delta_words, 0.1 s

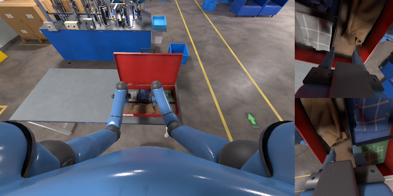R 64 771 444, 0 100 0, 9 0 100, 56. L -182 771 437, 0 100 0, 9 0 -100, 57. Base. Head 0 58. Camera 1671, 0 85 53, 100 0 0

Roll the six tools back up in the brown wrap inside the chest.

R right 2 up 1 open 3 L right 2 up 1 near 1 tipnear 1 ccw 2 tipright 1 B500500500
